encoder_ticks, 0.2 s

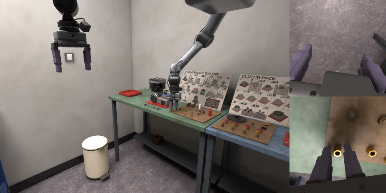R joints 41 32 -98 73 -42 -27 14, 338 -214 27, 0 0 -100, -96 -29 0, 25. L joints 8 84 -22 117 -80 -11 118, 325 458 361, 0 0 -100, 0 -100 0, 94. Torso joints 698. Base. Camera -265 686 403, 68 -68 -25, -71 -70 -1
2510,2417,930,2874,1575,1736,2208,25,2141,3007,1796,3380,1135,1919,3387,94,698,0,0,2048

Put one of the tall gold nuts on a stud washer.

2506,2413,928,2863,1583,1739,2202,25,2141,3007,1796,3380,1136,1919,3386,94,698,0,0,2048
